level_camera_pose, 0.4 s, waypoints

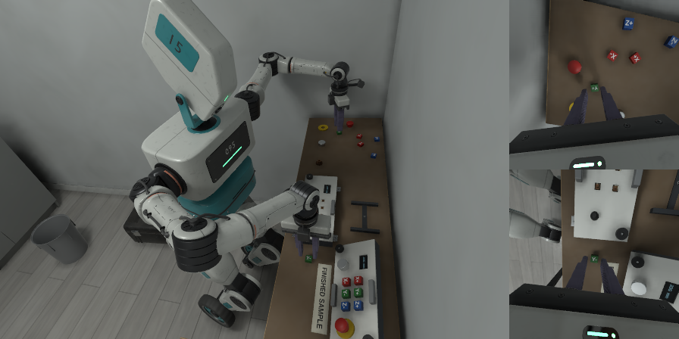R 33 825 512, 0 100 0, 95 0 -30, 32. L 251 825 1142, 0 100 0, 9 0 -100, 32. Base. Camera 868, -11 67 74, 99 16 0
R508706378500600500595500470032 L563706536500600500509500400032 B500500500

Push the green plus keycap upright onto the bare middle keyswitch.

R508712378500600500595500470009
